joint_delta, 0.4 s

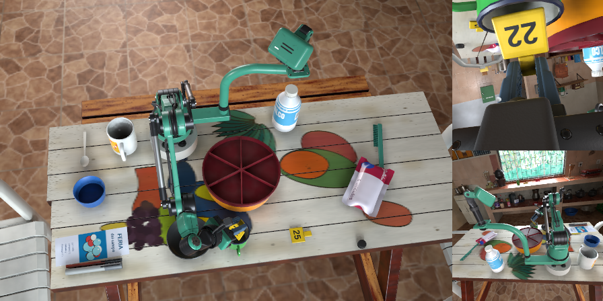R joints -2 51 128 53 113 73, 339 144 108, -41 72 -56, -87 -50 0, 15. Camera 801 11 1300, -50 10 -86, 14 99 3

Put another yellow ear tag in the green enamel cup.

R500585577500500500485
